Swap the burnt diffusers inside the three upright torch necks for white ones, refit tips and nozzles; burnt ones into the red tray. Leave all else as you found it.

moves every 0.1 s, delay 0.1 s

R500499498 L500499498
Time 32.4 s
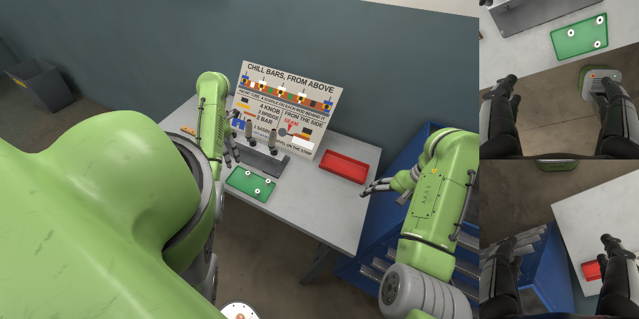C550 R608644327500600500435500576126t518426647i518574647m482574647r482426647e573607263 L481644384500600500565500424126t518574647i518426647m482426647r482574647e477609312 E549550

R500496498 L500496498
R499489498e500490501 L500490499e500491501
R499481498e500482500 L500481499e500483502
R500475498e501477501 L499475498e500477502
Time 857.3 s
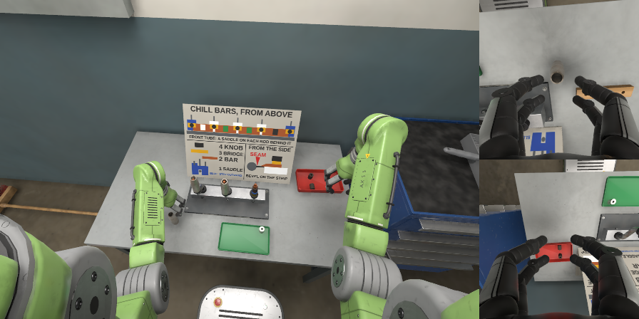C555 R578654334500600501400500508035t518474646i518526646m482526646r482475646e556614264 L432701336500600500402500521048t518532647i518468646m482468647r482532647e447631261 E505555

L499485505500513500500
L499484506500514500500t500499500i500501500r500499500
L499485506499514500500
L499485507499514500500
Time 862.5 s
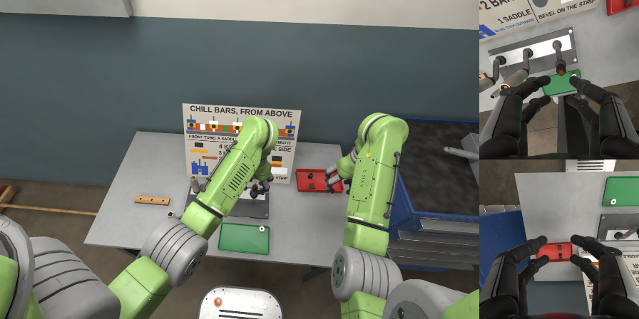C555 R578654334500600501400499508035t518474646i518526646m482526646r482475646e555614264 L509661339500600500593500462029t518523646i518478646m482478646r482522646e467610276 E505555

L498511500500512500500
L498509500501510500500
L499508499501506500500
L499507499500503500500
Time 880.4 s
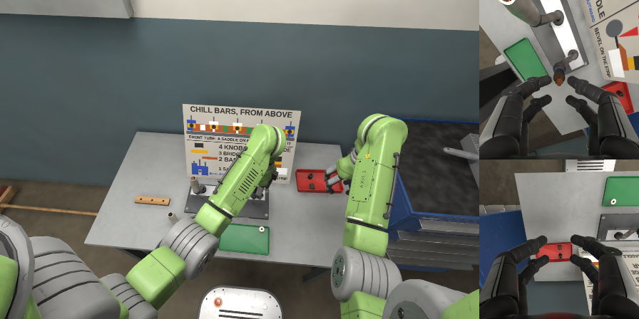C555 R578654334499600501400499508035t518474646i518526646m482526646r482475646e555614264 L516669340500600499558501582024t518520646i518480647m482480647r482520647e471621280 E505555

L497499497500519500500
L497499497500519500500
L497500497500518500500
L497500497500518500500
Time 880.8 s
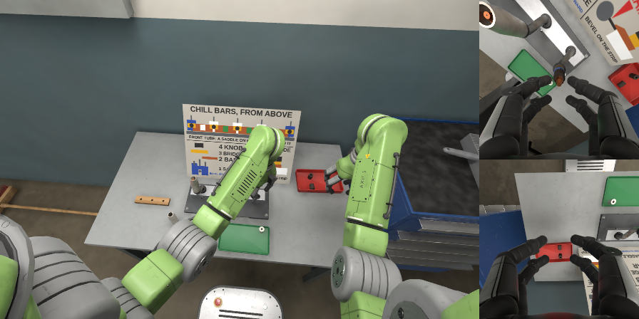C555 R578655334499600501400499508035t518474646i518526646m482526646r482475646e555614264 L515669340499600500579501561024t518520646i518480647m482480647r482520647e471620278 E505555

L497499498500519500500
L496499498500519500500
L496499498500519500500
L496500498500519500500
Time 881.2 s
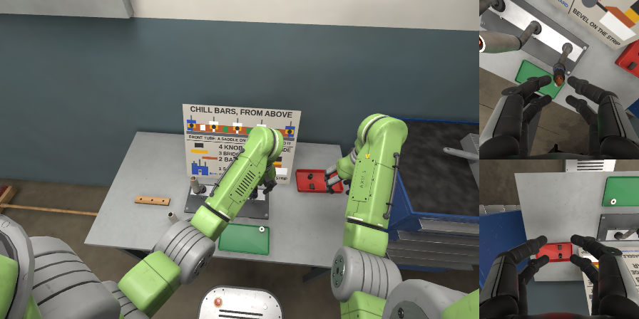C555 R578655334500600501400499508035t518474646i518526646m482526646r482475646e555614264 L514669339499600500593501537024t518520646i518480647m482480647r482520647e470619277 E505555

L496499499500519499500
L496499498500519499500
L497499498500519500500
L496500499500518501500
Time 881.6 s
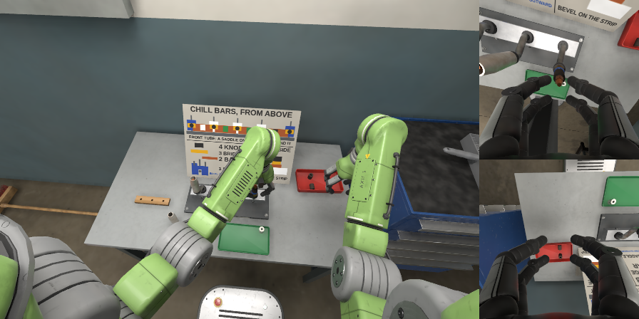C555 R578655334500600501400499508035t518474646i518526646m482526646r482475646e555614264 L512669339500600500600500508024t518520646i518480647m482480647r482520647e469618276 E505555

L496499500500518500500
L496500500500519500500
L496500499500519500500
L496499500500519500500
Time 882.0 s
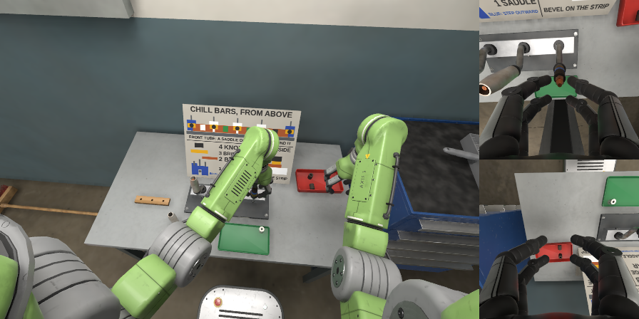C555 R578655334500600501400499508035t518474646i518526646m482526646r482475646e555614264 L511669339499600500598501479024t518520646i518480647m482480647r482520647e468617276 E505555

L497499500500519500500
L497499500500519500500
L497499500500516499500
L497500500500512499500
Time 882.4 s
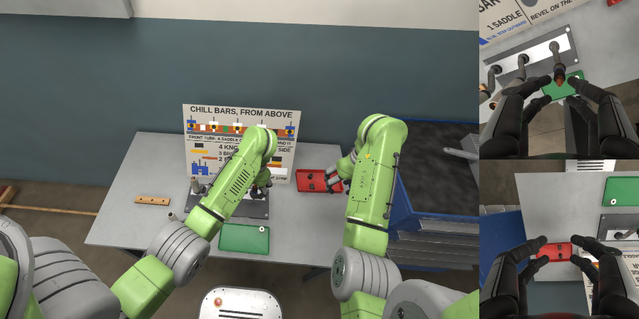C555 R578654334500600501400499508035t518474646i518526646m482526646r482475646e555614264 L510669339499600500588500452024t518520646i518480647m482480647r482520647e468616276 E505555

L498500500501508500500
hold
L499499499500501500500
hold
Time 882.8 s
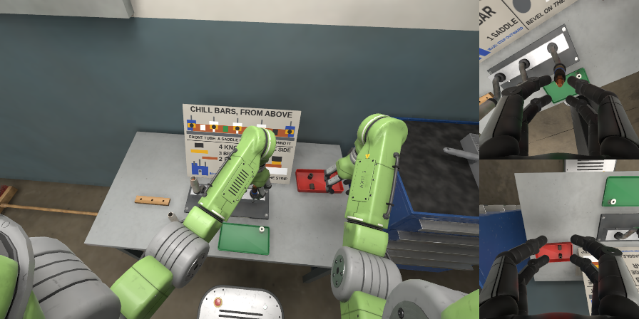C555 R578654334500600501400499508035t518474646i518526646m482526646r482475646e555614264 L509669340500600500583500444024t518520646i518480647m482480647r482520647e467616276 E505555

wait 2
L499500498
L499501498t500498500i500503500m500503500r500497500
Lt500499500i500503499m500503499r500498499
L499500498t500495499i500508498m500508498r500492498
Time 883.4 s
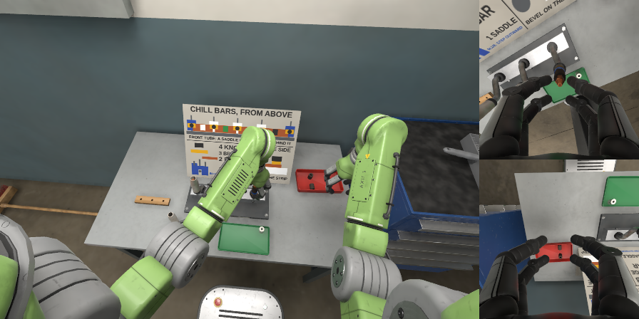C555 R578654334500600501400499508035t518474646i518526646m482526646r482475646e555614264 L509669340500600500583500444022t518519646i518481647m482481647r482518647e467616276 E505555

Lt500499500i500501500m500501500r500499500
L499499499t500497499i500505499m500505499r500496499
Lt500500501i500499501m500499501r500501501
Lt500498499i500503499m500503499r500497499
Lt500494498i500508497m500508497r500492497
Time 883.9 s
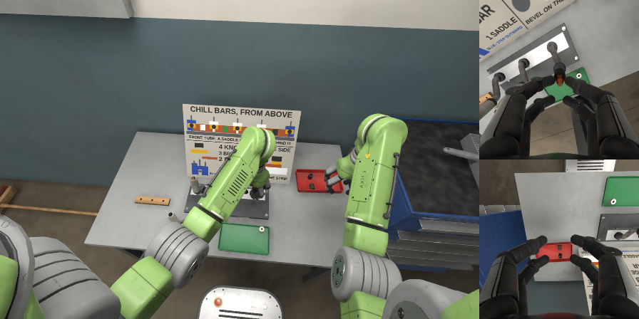C555 R578654334500600501400499508035t518474646i518526646m482526646r482475646e555614264 L509669339500600500583500444014t518516646i518486646m482486646r482515646e467616275 E505555

Lt500491497i500513495m500512495r500487495
Li500512495m500511496r500489496
Lt500492498i500512496
Lt500492497i500513495m500506498r500494498
Lt500491497m500507498
Lr500493498
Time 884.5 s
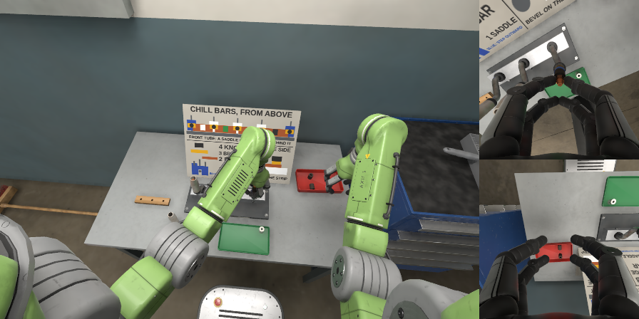C555 R578654334500600501400499508035t518474646i518526646m482526646r482475646e555614264 L509669339500600500583500444009t518513646i518488645m482494644r482506643e467616276 E505555

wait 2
L500500499500496500500
L500500498500491500500
L501500498500486500500
L502500498500483500500
